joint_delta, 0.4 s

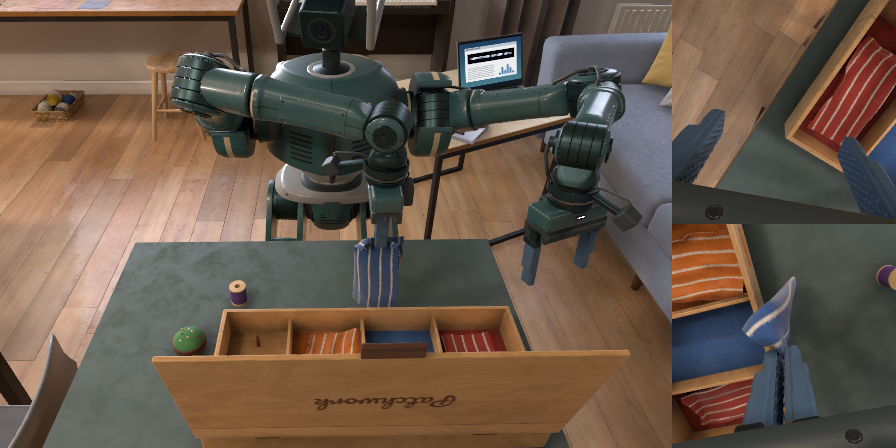R joints 126 -1 -105 79 -52 84 -16, 404 79 198, 0 0 -100, -100 0 0, 4. L joints 130 57 -116 93 -75 93 -128, 480 349 197, 10 5 -99, 35 -94 -1, 92. Torso joints 255. Base. Camera 1060 -9 746, -79 1 -62, 2 100 0

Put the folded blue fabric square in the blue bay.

R488460501454497502498497 L506543518538487495393505 B500500500
